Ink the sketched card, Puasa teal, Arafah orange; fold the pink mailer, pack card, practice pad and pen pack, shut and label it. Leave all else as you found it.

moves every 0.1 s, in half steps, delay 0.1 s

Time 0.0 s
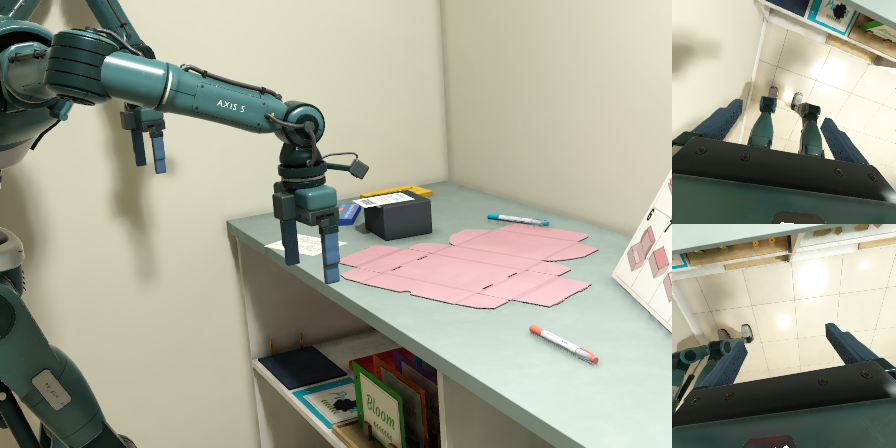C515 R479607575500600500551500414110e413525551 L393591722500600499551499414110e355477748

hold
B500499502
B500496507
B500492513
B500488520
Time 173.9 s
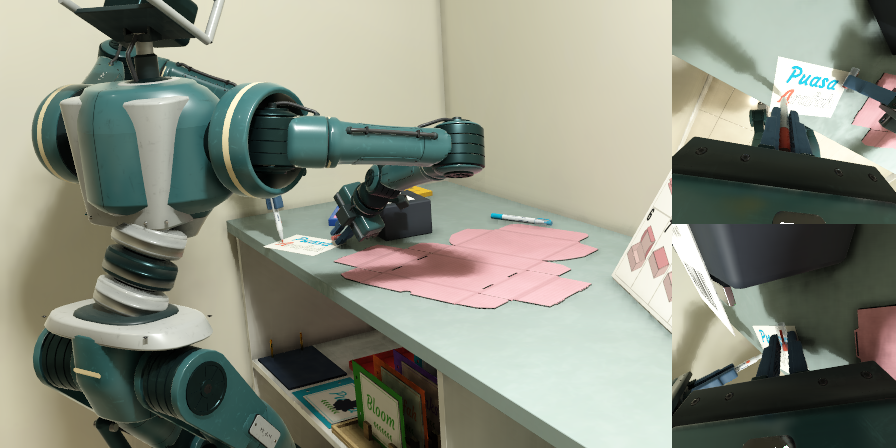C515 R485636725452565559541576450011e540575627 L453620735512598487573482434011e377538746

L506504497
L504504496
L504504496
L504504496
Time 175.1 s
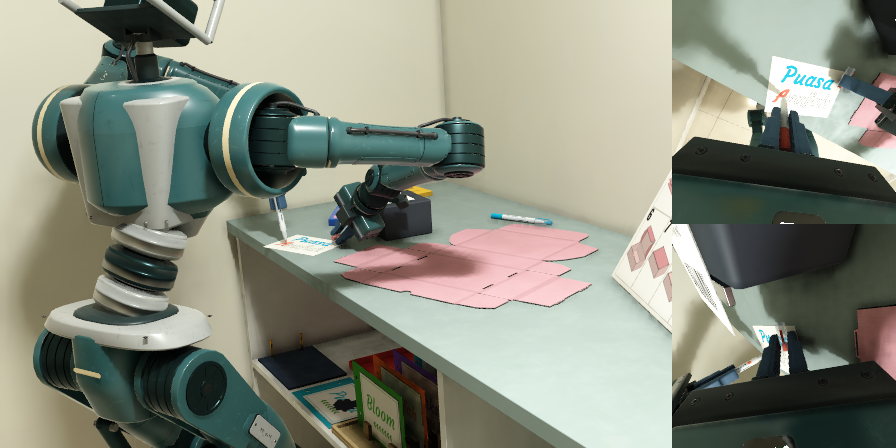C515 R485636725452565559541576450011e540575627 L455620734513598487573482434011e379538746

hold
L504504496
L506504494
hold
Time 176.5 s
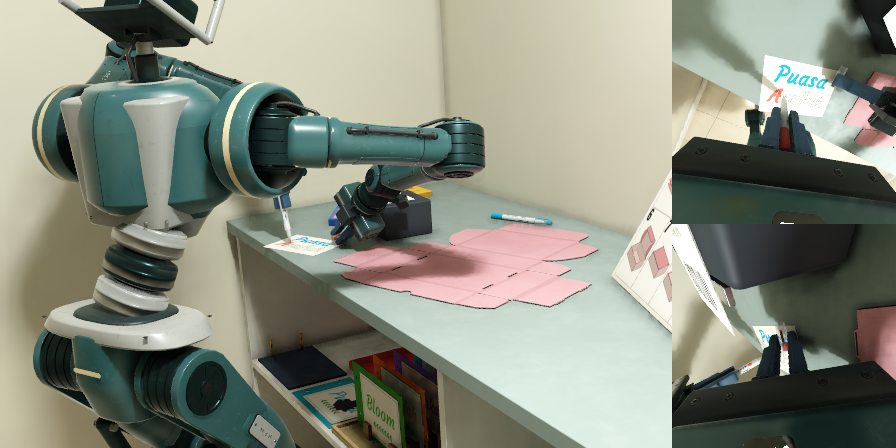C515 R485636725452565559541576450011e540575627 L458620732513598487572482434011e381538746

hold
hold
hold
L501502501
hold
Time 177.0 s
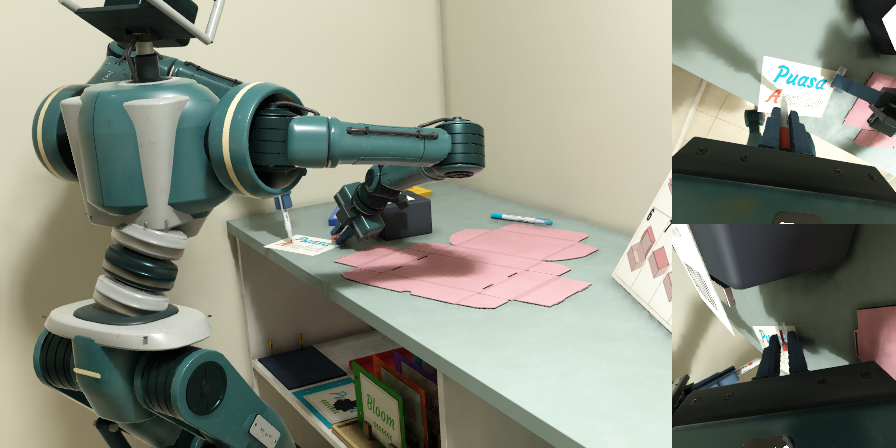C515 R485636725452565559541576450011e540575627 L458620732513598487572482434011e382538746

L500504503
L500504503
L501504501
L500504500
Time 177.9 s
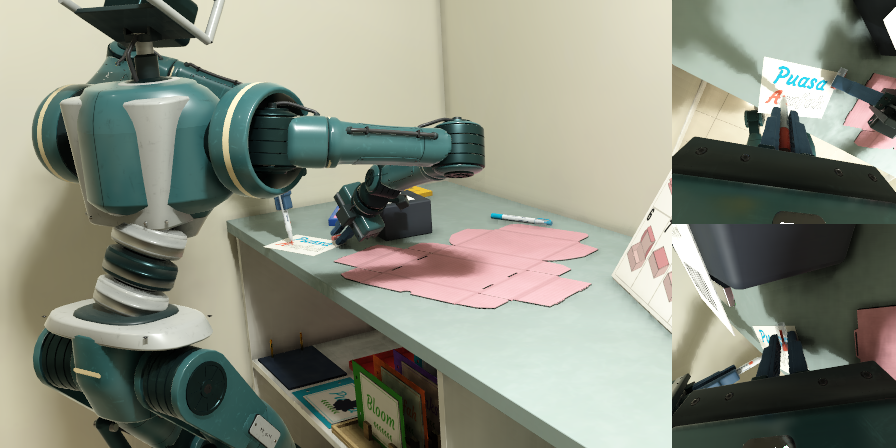C515 R485636725452565559541576450011e540575627 L458620732513598488573482434011e382538746

hold
L496504496
L493504496
hold
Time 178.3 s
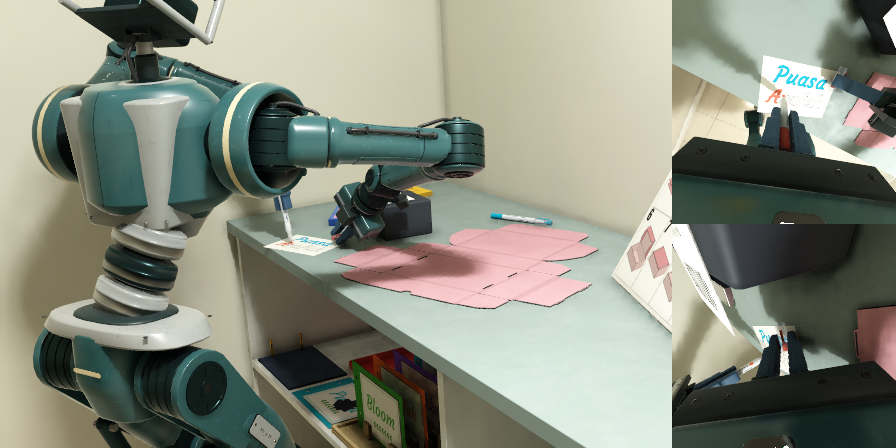C515 R485636725452565559541576450011e540575627 L458620732514598487572481434011e381538746

L494504497
L494504497
L494504497
L494504497
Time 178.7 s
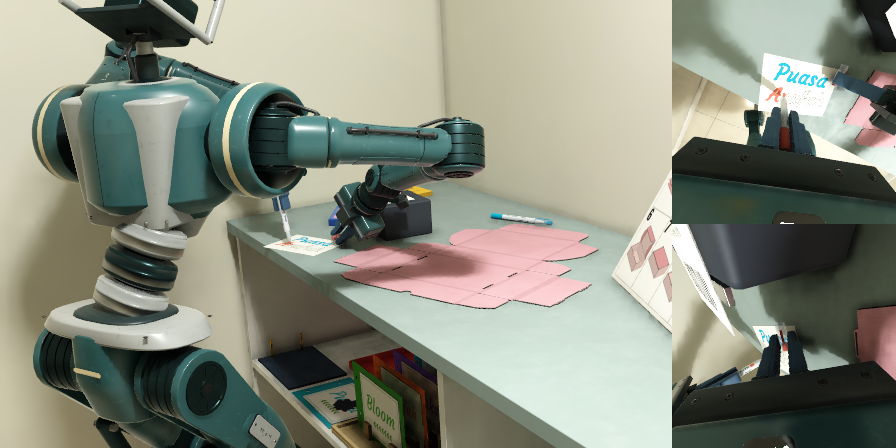C515 R485636725452565559541576450011e540575627 L457620731514598487572481434011e380538746

L494504497
L494504497
L493504496
hold
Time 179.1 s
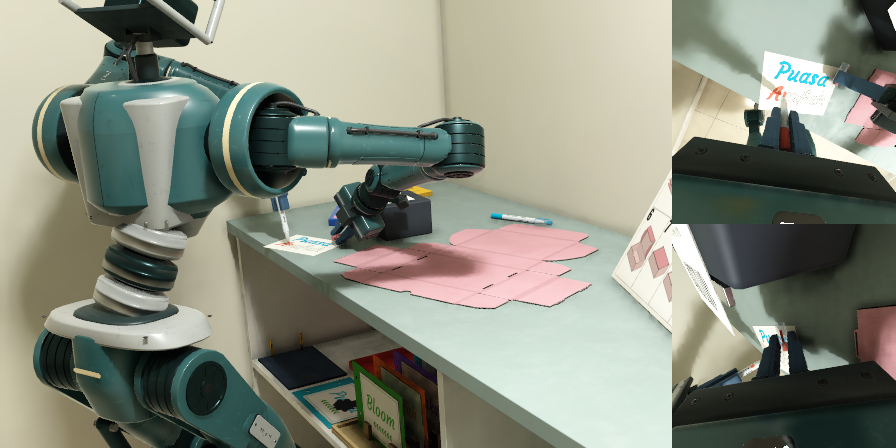C515 R485636725452565559541576450011e540575627 L456620731514598487572481434011e380538746

L494504497
L494504497
L494504497
L493504498
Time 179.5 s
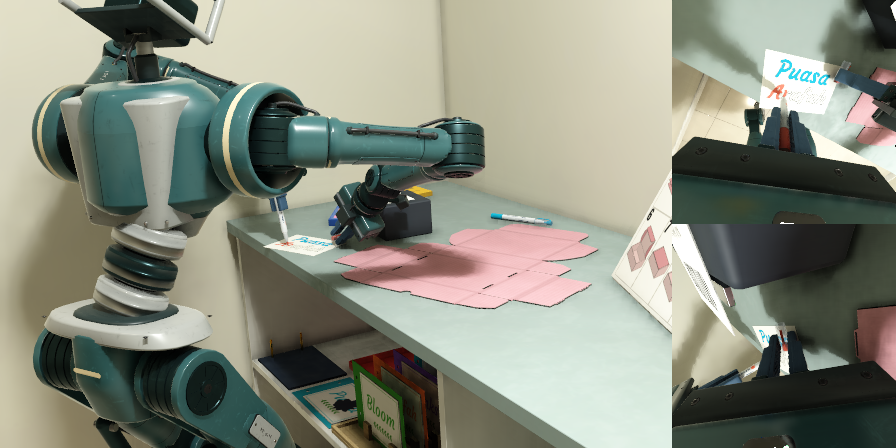C515 R485636725452565559541576450011e540575627 L456620731514598487572481434011e379537746

L493504498
L494504497
L494504497
R500504500
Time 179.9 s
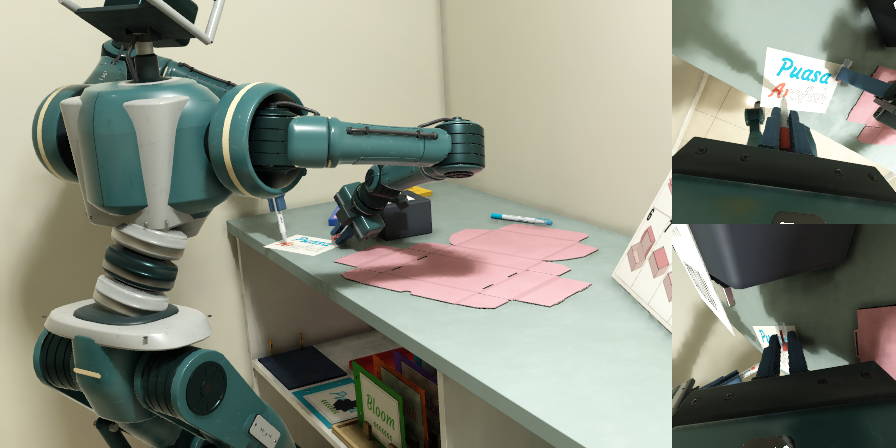C515 R485636725452565559541576450011e540575627 L455620730514598487572481434011e378537746

hold
L499500499
L499496499
L506494500e507492496
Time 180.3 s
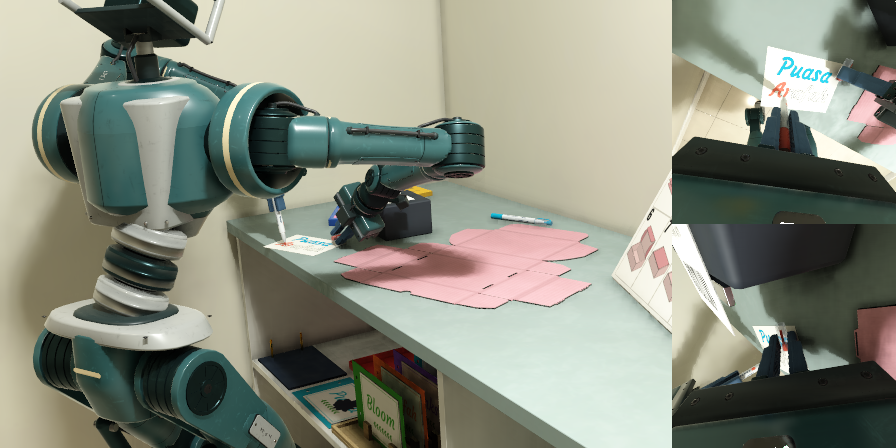C515 R485636725452565559541576450011e540575627 L454620730513598487572482434011e378537746

L511496503
L514498506
L511500506
L506502503
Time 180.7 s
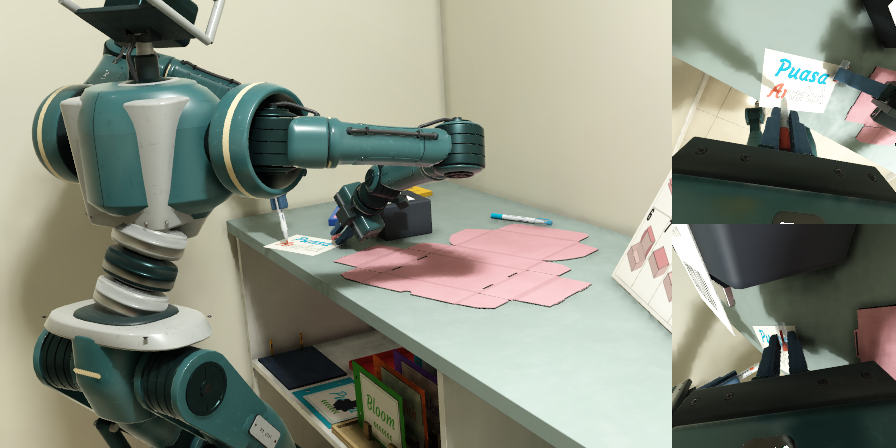C515 R485636725452565559541576450011e540575627 L457619731513598487572482433011e381537745

L501504501
hold
hold
hold
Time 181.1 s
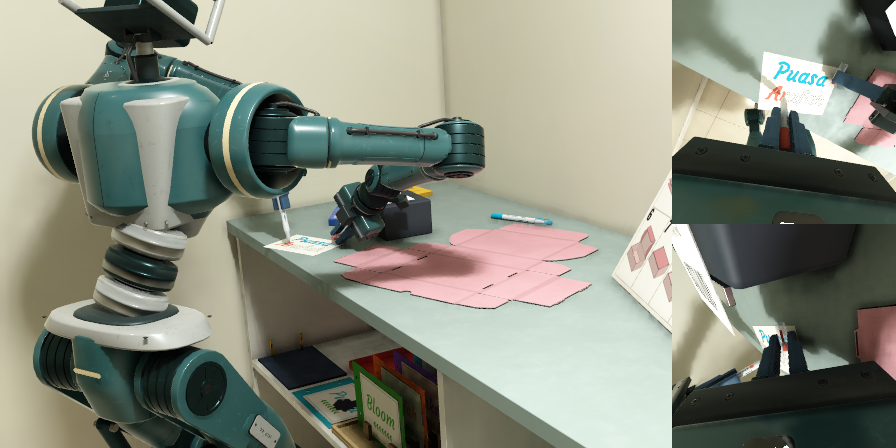C515 R485636725452565559541576450011e540575627 L457620731513598487572482434011e381537745

L501502501
L503504503
L503504500
L501504499
hold
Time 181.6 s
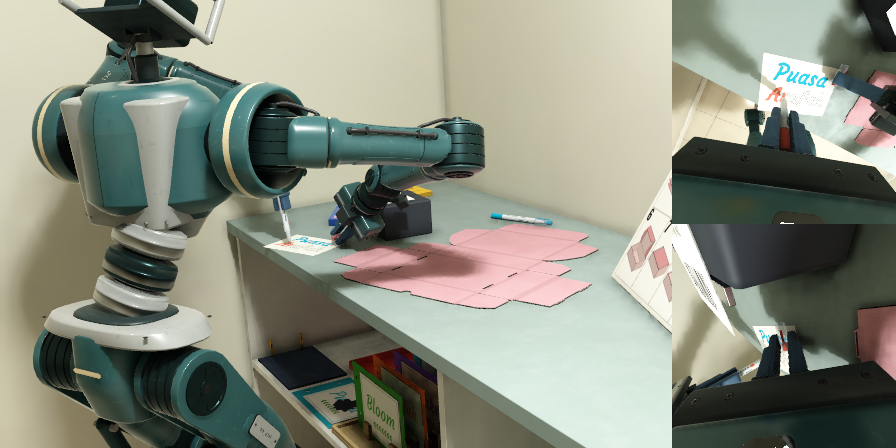C515 R485636725452565559541576450011e540575627 L457620731513598487573482434011e381537746

L500506500
L501506499
hold
L504506499
L506506500
L507506499
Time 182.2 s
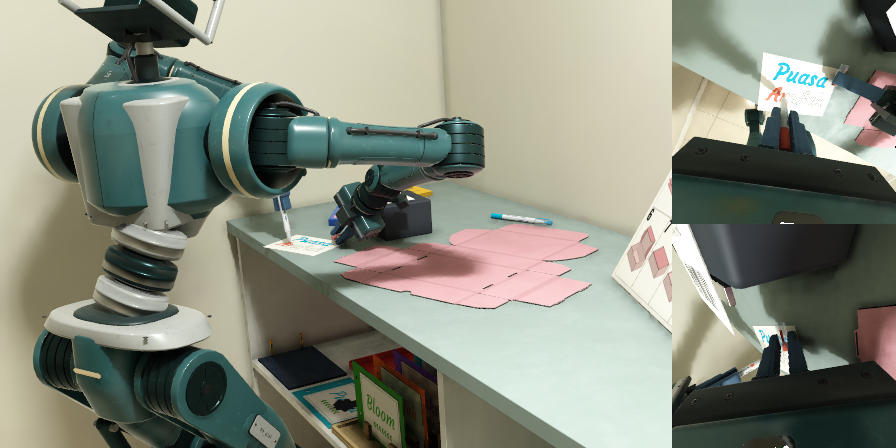C515 R485636725453565559541576450011e540575627 L458620731512598487573482433011e382538745

hold
L507504499
L507504499
hold
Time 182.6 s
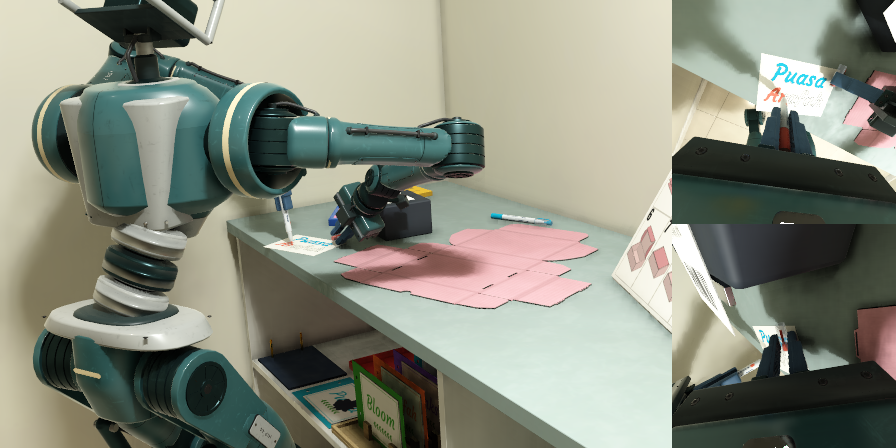C515 R485636725453565559541576450011e540575627 L459620731512598487572482433011e383538745

L506504500
L506504500
L506504500
L506504497
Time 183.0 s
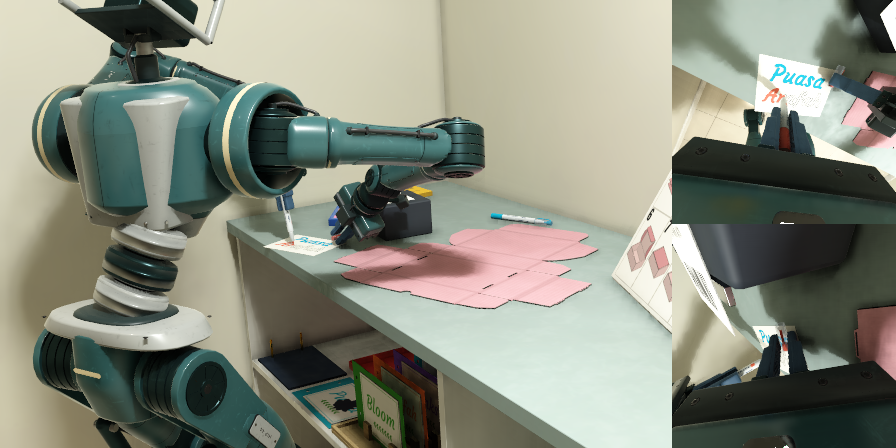C515 R485636725453565559541576450011e540575627 L459620731512598487572482433011e383538745

hold
L503504497
hold
L500504497
hold
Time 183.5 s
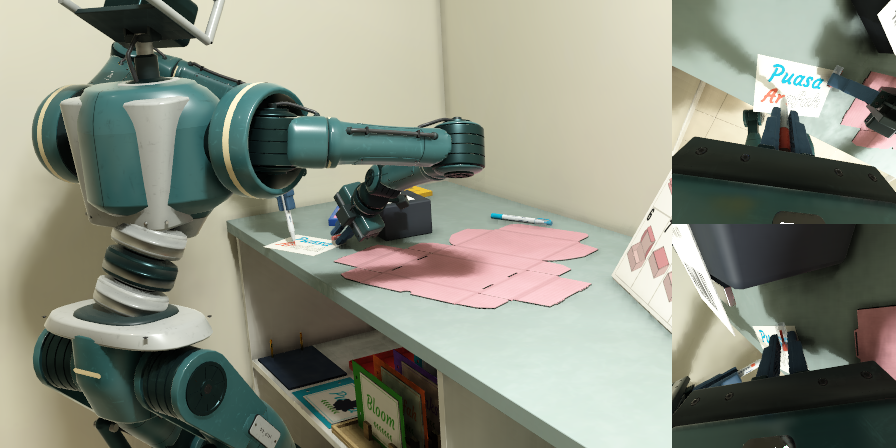C515 R485636725453565559541576450011e540575627 L460620730513598487572482433011e384538745

L499500499
L501498499
L507496496
L512494492
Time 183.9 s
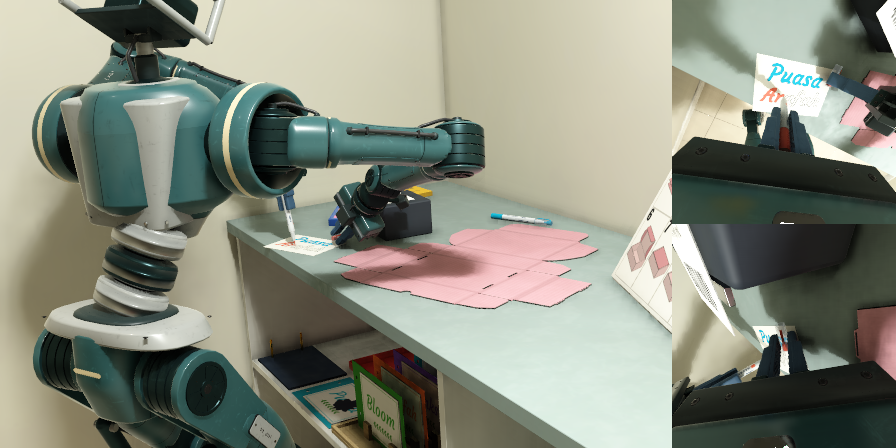C515 R485636725452565559541576450011e540575627 L460620730513598487572482434011e384538745

L514496489
L513498490
L507502493
L503504497
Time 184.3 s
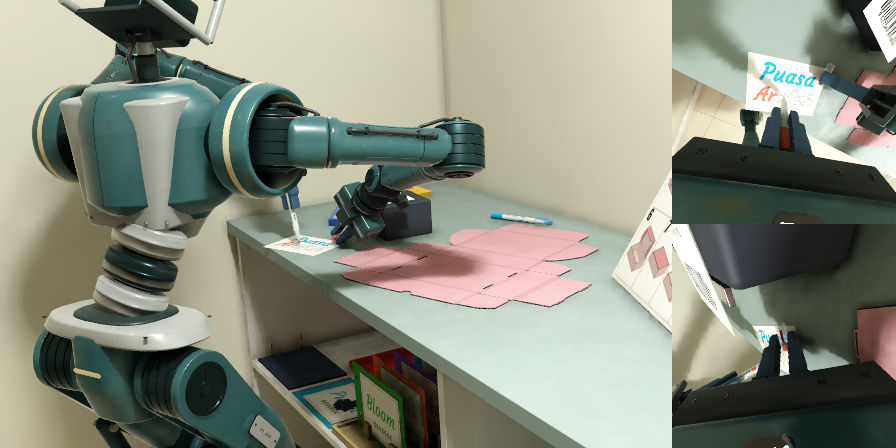C515 R485636725452565559541576450011e540575627 L463619728513598487572482434011e387537745

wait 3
L500502500
hold
L501506501
L501506501
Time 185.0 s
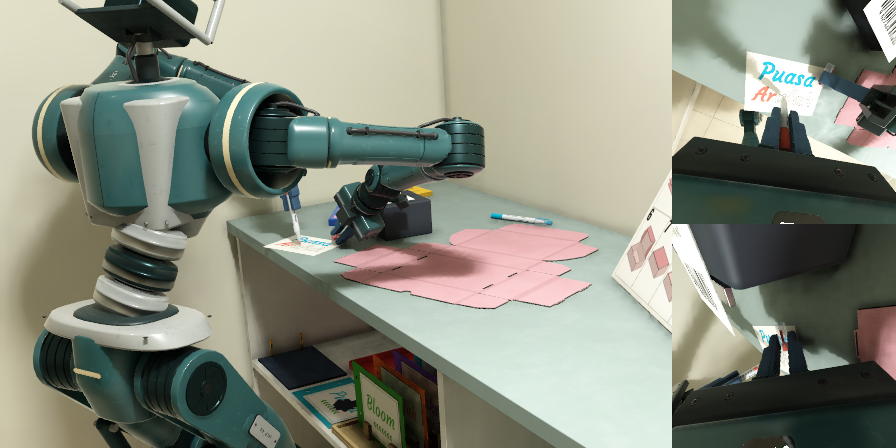C515 R485636725452565559541576450011e540575627 L463620728513598487572482434011e387538745

L500504500
hold
L499504501
hold
L498504504
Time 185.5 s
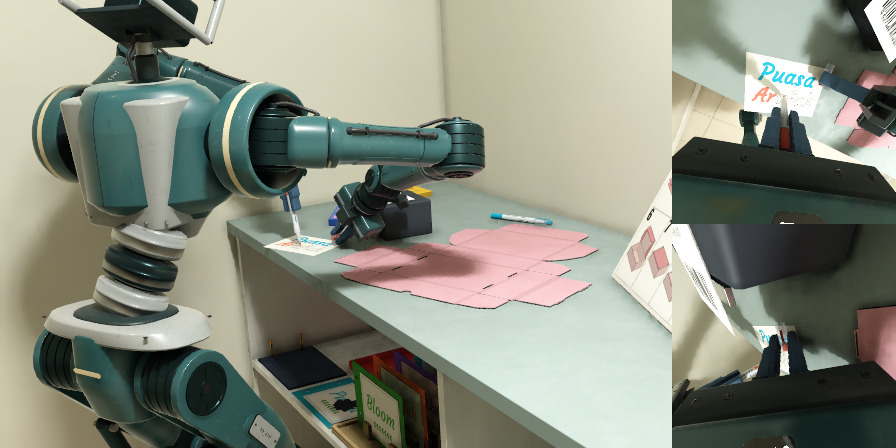C515 R485636725452565559541576450011e540575627 L463620728513598487572481434011e387538745

L497504506
L496504507e501494499
L496506507
L496506504
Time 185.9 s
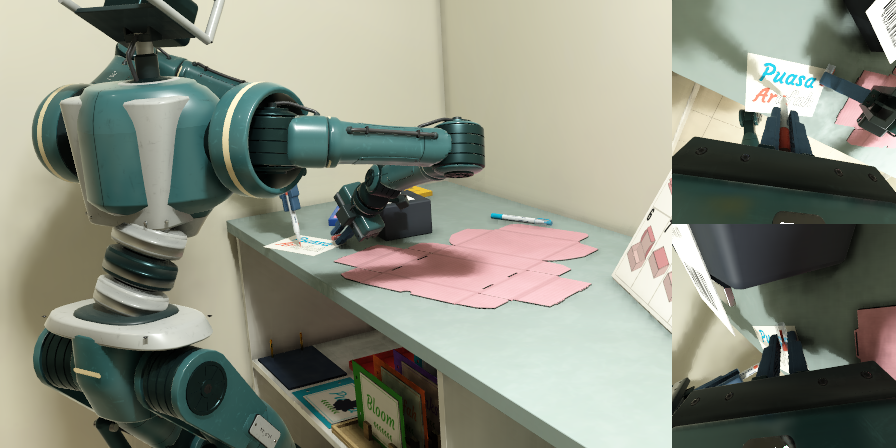C515 R485636725452565559541576450011e540575627 L462620729514598486572481434011e386538745

L494506506
L493506504
L493504504
hold
